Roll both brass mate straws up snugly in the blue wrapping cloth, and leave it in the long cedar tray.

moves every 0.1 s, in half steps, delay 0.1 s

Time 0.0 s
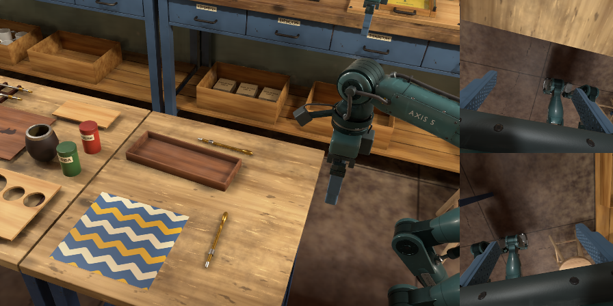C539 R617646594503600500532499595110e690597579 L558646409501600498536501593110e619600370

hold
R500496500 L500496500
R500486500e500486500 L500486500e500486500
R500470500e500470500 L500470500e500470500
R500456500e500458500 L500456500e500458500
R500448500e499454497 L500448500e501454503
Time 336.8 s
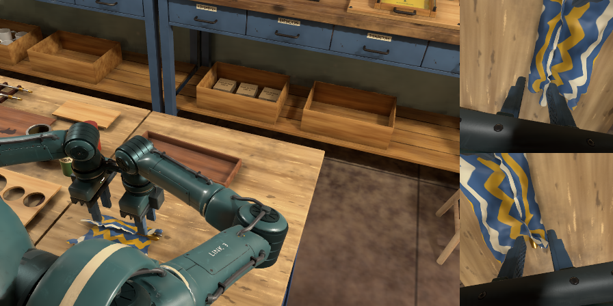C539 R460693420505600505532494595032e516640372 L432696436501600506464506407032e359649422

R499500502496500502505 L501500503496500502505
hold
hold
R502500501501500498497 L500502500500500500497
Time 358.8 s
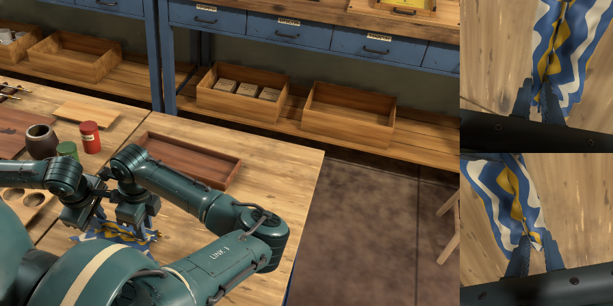C539 R459695417506599509531490594019e517642371 L431700432511593535466537413014e351653419

L500506500518500495500
L499506502512500496500
L499506502509500496500
hold
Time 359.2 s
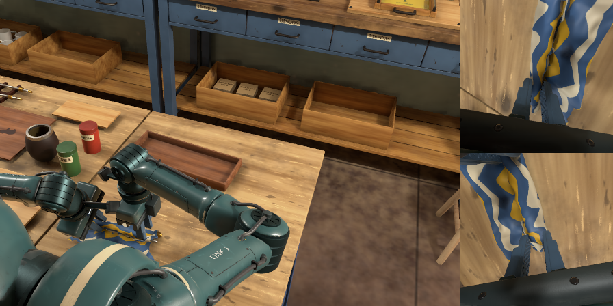C539 R459695417506599509531490594019e517642371 L431701432514587546468549419014e350655417

hold
L500500500501500498500
hold
hold
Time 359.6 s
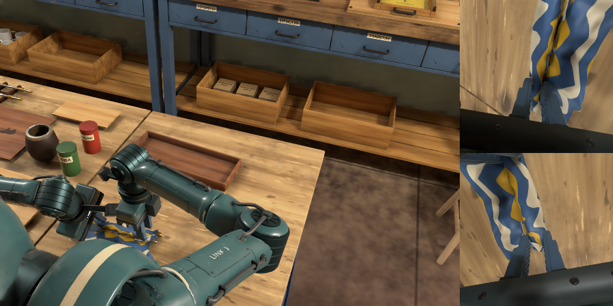C539 R459695417506599509531490594019e517642371 L431701432515586549469551420014e349655417

hold
hold
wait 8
L502500497500500500514
L503498495499498502510
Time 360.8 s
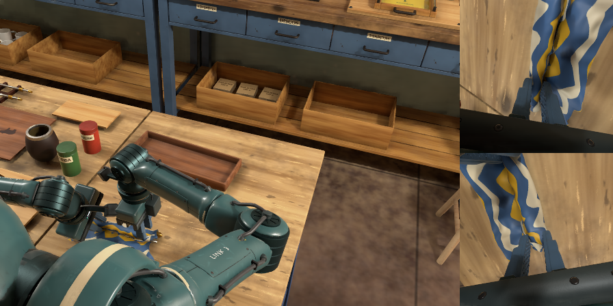C539 R459695417506599509531490594019e517642371 L431701432516586549469551420014e349655417

L502498494
L500500493499500502504
L496496491493500503500
R500500500500500500505 L495494490485500505503
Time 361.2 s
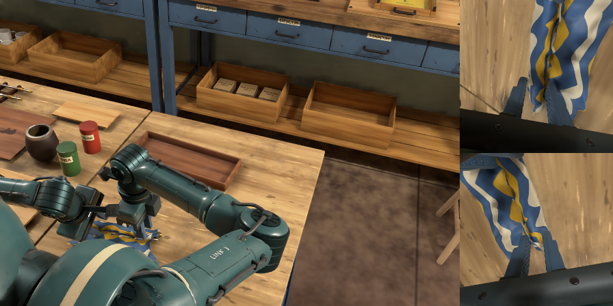C539 R459695417506599509531490594019e517642371 L431701431515586548469550419028e350655417

R503498499497502501500 L498490496480500506500
R503498499495502504509 L500488500476500508500
R503496502493500503500 L503488502476500508500
R502496504493500503505 L502490504476500508505
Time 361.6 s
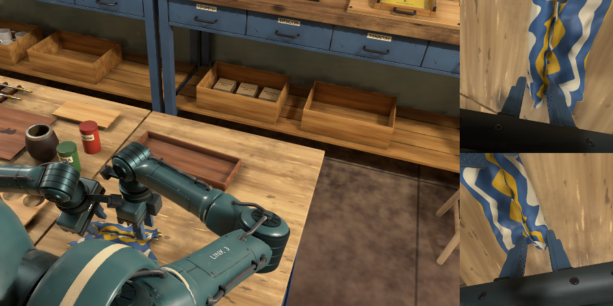C539 R459695416505600507532492594029e517642371 L431699430510593534467536413031e352654418

R501496503494500501500 L502494504476500508500
R499498502494500501503 L500496504476500508500
R499500502493500503500 L501498506479500508500
R501500503493500503504 L501500506479500508503
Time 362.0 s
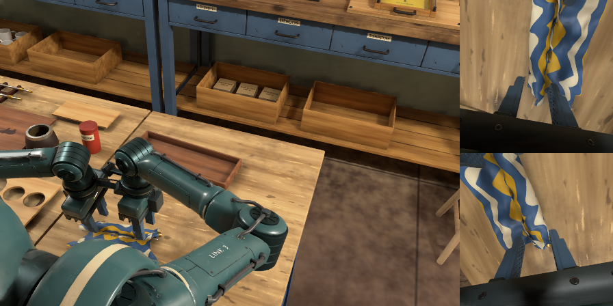C539 R459694417504600502532497595037e516641372 L431698431504598518465518408036e355652420

R502500501493500503500 L501500506479500508500
R502500501492500502503 L502500508479500508500
R501500503492500502500 L504502509480500506500
R501500503493500503500 L502502508481500507500
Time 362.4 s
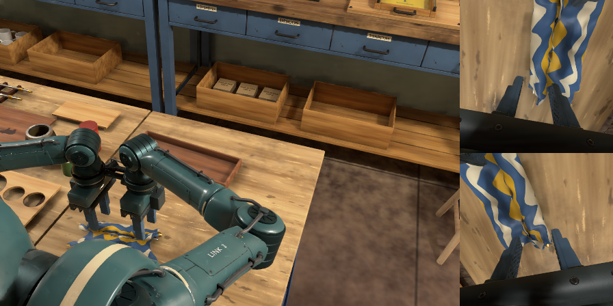C539 R460694418502600496532503595044e515641373 L431698432499600502464502407039e358651421

R499500502496500502500 L500502504488500504500
R500500500 L502500501496500502504
L500500500500500500500
L500500500500500500497
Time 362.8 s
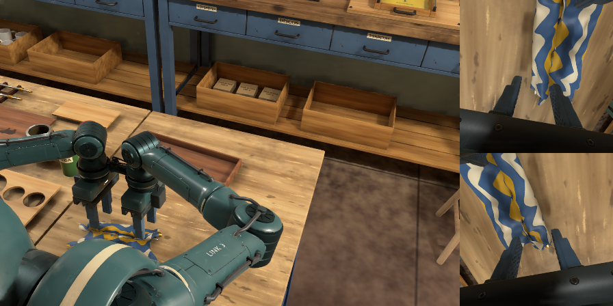C539 R460693418501600494532506595044e514641373 L431698433496600495464494407043e361650421

hold
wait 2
R500502500500498500500 L500502500500498500500
R502504501500498500503
R501506503500496500500 L500504500503496499500
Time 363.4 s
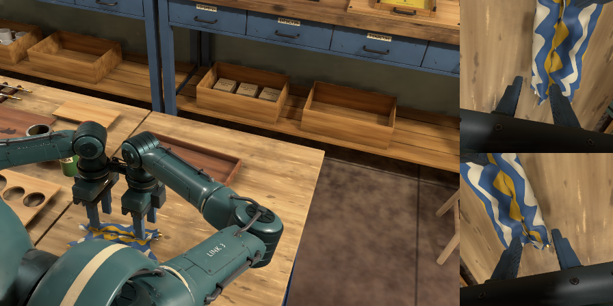C539 R460693418501600494532505595044e514641373 L431699433496600495465494407040e361650421

R499508502500494500496 L498504499503496499500
R499508502500494500500 L499506497500494500500
R499508502501496498497 L499506497500494500503
R499508502503494499500 L501508498501494498500
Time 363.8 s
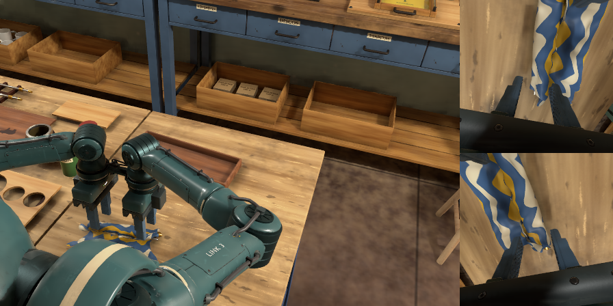C539 R460695418501600494528506596041e514642373 L431700432496600496468495406040e361651421

R499510502502494501500 L498508499501494498496
R502512501500494500500 L498508499500494500500
R502512501500494500500 L500508500502496501500
R500510500501494498503 L500510500502496501500
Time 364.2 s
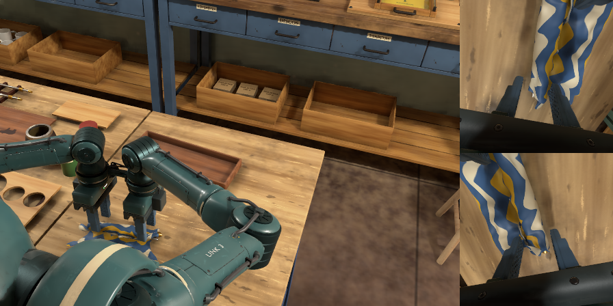C539 R460697419501600495525505597041e513642373 L431701432497600496472495404039e360652420

R500510500501496498497 L501512498500496500500
R498508499500496500500 L500512500500496500500
R500508500500496500500 L500510500501496498503
hold
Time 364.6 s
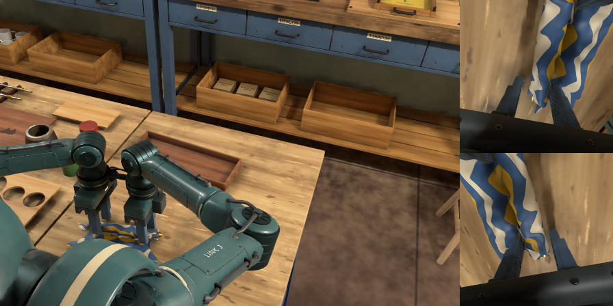C539 R460699419502600495521504598038e513643373 L431703432497600496475496403039e360653420

L500502500500498500496
hold
hold
L500498500500502500506
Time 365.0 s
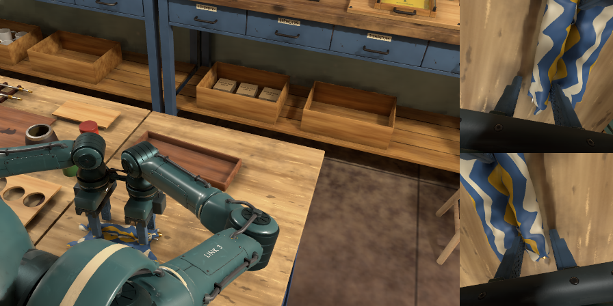C539 R460700419502600495520504598038e513643373 L431704432497600497476496403042e360653419

hold
L500500500500500500500
hold
hold
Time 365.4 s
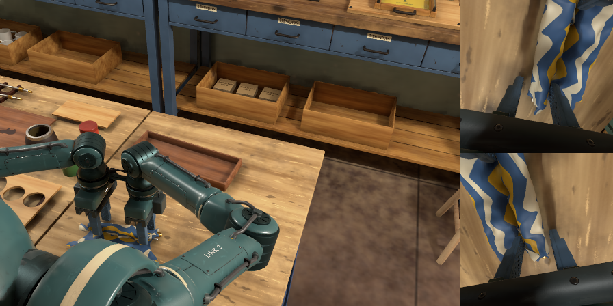C539 R460700419502600495520504598038e513643373 L431704432497600497476496403038e360653420

R498500499502500501497 L499500497500500500497
R498498496 L498498496
R499498497502500501497 L498498496
R501500498 L499500497501500498497
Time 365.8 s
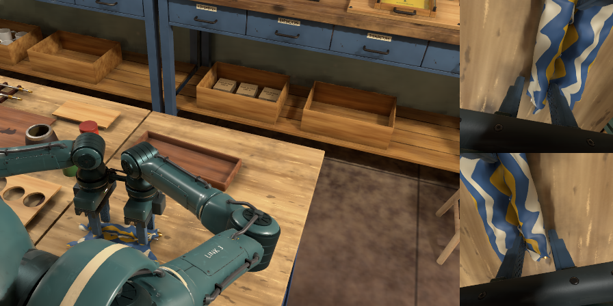C539 R460699418502600496520503598031e513643373 L431704431497600497476496403035e360653419

R501502498500500500497 L499500497
R499500497 L499500497502500501497
R499500497503500499497 L499500497502500501500
L501500498503500499497
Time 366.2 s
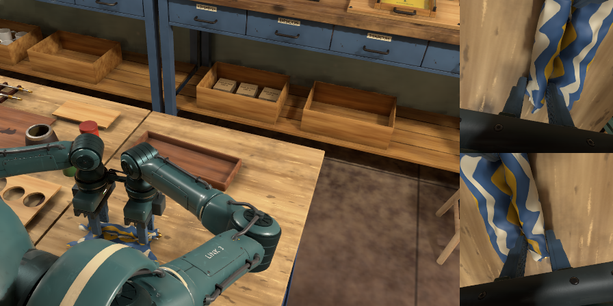C539 R460700418502600497520503598026e514644372 L431704431497600498476497403029e359654419

R501500498503500499497
R499500497503500499500 L499502497504500498497
R501500498506500499497 L498500496506500499500
R500498500508500498500 L498500496508500498497
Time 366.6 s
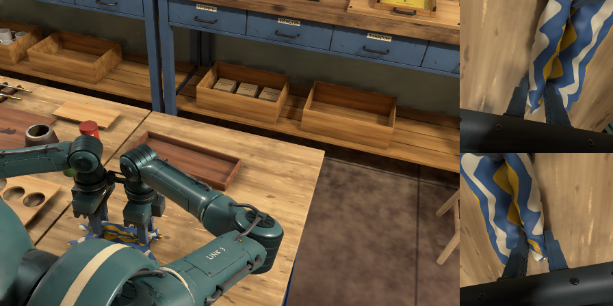C539 R460700417502600499520500598021e515644372 L431704430499600500476500403023e359654419

R498498499511500498497 L498500499510500499500
R499500497511500498500 L498500499511500498497
R501500498514500497497 L500498500514500497500
R501500498514500497500 L498498499514500497497
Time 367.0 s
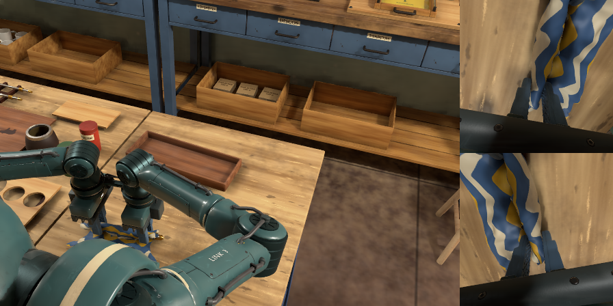C539 R460700417504600507520492598015e516644370 L430704430500600508476508403017e357654419

R498500499514500497497 L499498497514500497500
R498500499514500497500 L501500498514500497497
R501500498511500498500e509494496 L501500498511500498500
Le498494503
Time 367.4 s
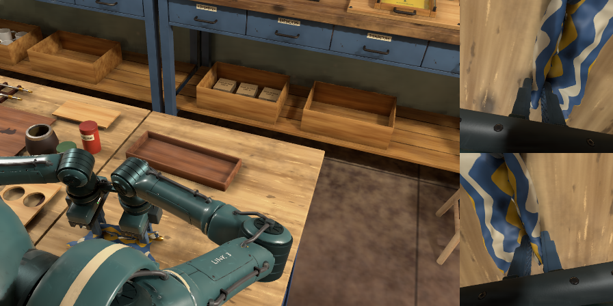C539 R460701416506598517519482596015e518644369 L430703430502598518476518405015e356654418

R499498502
hold
L500500500
hold
